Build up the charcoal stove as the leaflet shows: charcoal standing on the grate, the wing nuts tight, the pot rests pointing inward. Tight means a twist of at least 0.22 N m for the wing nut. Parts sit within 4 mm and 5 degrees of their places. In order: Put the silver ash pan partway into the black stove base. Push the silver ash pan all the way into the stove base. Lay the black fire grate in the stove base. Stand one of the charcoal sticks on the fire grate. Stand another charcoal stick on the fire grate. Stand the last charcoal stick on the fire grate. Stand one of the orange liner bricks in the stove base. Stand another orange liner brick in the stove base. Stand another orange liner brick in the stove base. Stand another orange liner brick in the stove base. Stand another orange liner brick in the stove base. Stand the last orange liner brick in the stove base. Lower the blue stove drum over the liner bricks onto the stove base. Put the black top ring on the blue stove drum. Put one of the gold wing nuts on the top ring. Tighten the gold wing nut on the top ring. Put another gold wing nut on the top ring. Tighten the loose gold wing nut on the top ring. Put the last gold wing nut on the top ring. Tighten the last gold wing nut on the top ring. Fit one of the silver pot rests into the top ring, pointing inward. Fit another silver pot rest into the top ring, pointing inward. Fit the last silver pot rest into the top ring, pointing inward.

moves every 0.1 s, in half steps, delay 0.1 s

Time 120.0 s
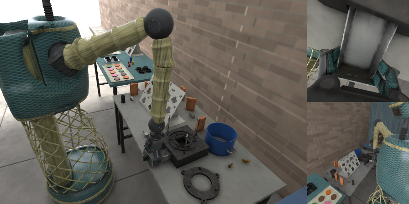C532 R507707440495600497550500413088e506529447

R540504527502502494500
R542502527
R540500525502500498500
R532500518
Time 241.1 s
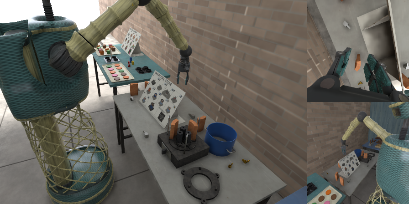C532 R558655582500600501401500516048e483514543

R493552596500512500500e497564566
R495546586502512500500e499558552
R495540570502508498500e499550544
R495534552500506498500
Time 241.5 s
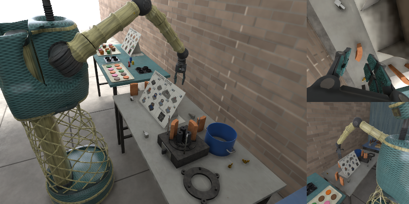C532 R557665601500600500403500524048e483524553

R498526532
R500518518502502500500
R500510506
R500504502
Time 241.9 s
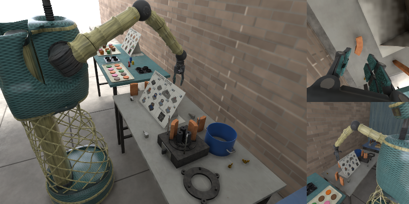C532 R556671609500600500404500527048e483532559

R500500502
hold
hold
R500500496
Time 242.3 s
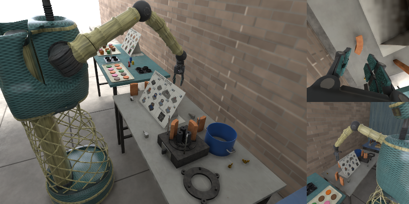C532 R556671610500600501404500527048e483532559

hold
hold
hold
hold
hold
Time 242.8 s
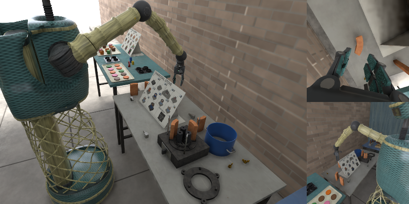C532 R556672609500600501404500527048e483532559

R502500502
hold
hold
R498500500
hold
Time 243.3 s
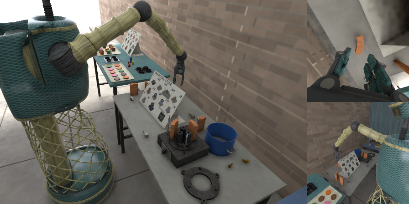C532 R557672609500600501404500527048e483532559

R498508500
R498522500498502500500
R498538500
R498552500
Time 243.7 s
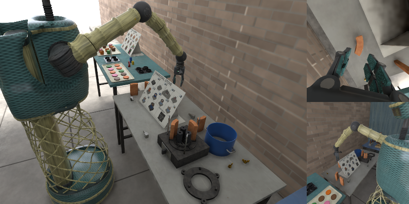C532 R556674609500600500404500528048e483534560

R500554498
R500550498
R500538500
R498526502
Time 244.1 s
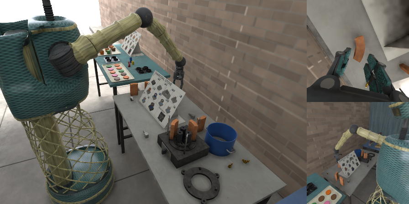C532 R556685609500600500404500528048e486542562

R500514502
hold
hold
R500498500500500500463
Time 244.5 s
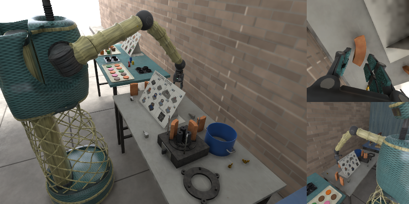C532 R556689609500600500404500528048e486545563

hold
hold
hold
hold
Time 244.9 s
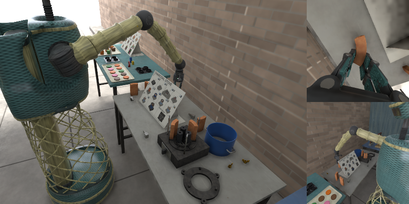C532 R556689609500600500404500528023e486545563

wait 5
R500500498
hold
hold
hold
R498482498
R500458498
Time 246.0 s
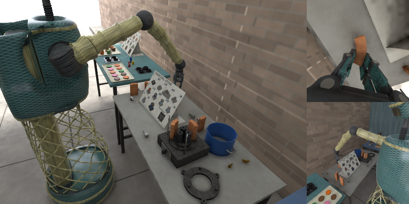C532 R556689609500600500404500528023e486544562

R500428498e488448486
R498410490500498500500
R496398468500490500500
R495394446498484500500
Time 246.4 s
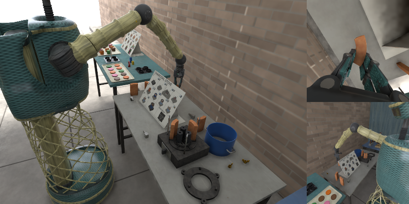C532 R556676608500600500404500528023e484535560

R495394434498482502500
R493396430500480502500e489410432
R493398428500478502500e487412426
R495398426498478502500e481418426
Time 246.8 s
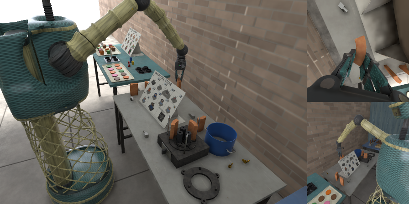C532 R555654595501600501401500515023e480514547

R495396424498478500500e479422424
R495398424498478500500
R493400422498476502500
R493410416498476502500
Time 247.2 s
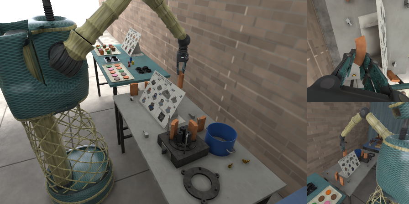C532 R554632579501600501400501498023e475496531

R493432400498472500500
R492458386500468500500e493456394
R490480382500464502500e502468388
R492492378498464502500e504478392
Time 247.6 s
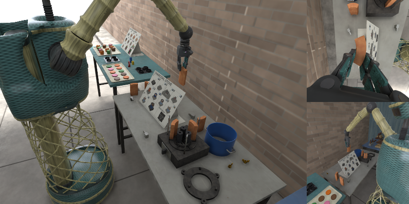C532 R552617554501600501404501473023e471482504

R492496376498464500500
R490498378498464500500
R490504376498464500500
R492510376498464500500e500502390
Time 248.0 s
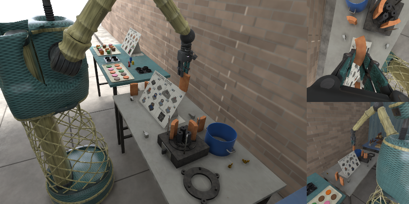C532 R550617531500600501413501451023e471480486

R492514378498464500500
R490516378498464500500
R488516380500466500500
R488514380498464500500e488518390
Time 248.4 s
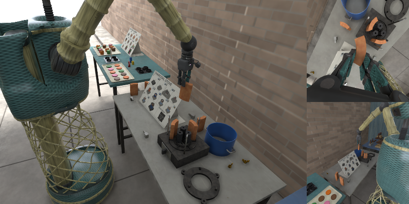C532 R549620504500600500429501429023e470481462

R490514380498464500500
R490516382498466500500
R490516382498466500500e477528400
R490514384498466500500e473532398
